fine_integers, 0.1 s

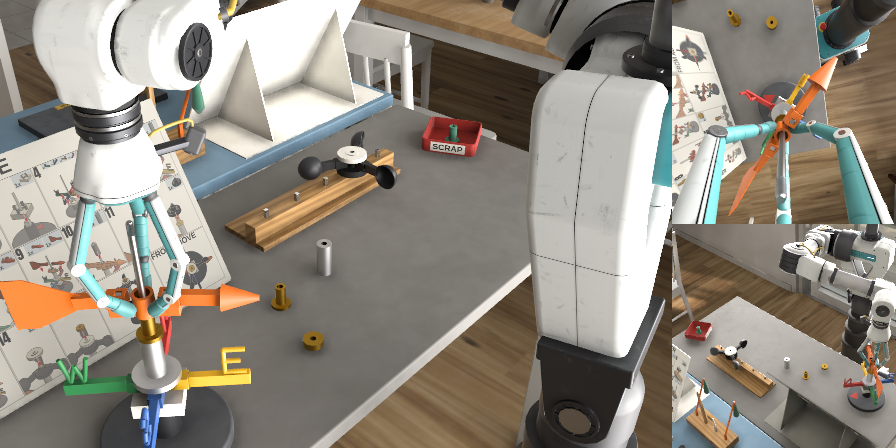R 432 219 954, 0 0 -100, -61 79 0, 18, tips 0 -19 199, 12 8 198, -12 7 198. Base. Camera -72 625 1462, 45 -70 -55, -84 -54 0
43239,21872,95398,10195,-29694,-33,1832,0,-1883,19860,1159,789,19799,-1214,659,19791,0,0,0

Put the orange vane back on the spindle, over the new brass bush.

43204,21834,93721,10205,-29697,-32,323,100,-384,19386,418,-597,19324,-1011,-122,19583,3,-5,1
